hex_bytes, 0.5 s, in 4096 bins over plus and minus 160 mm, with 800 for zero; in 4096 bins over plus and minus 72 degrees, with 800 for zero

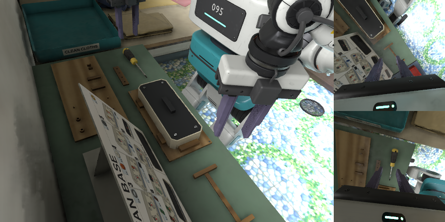R -112 444 799, 1 100 -1, 84 0 55, 50. L 169 354 278, 0 100 0, 100 0 -1, 50. Base. Camera 583, 7 74 67, 100 -9 0

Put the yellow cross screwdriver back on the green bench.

done
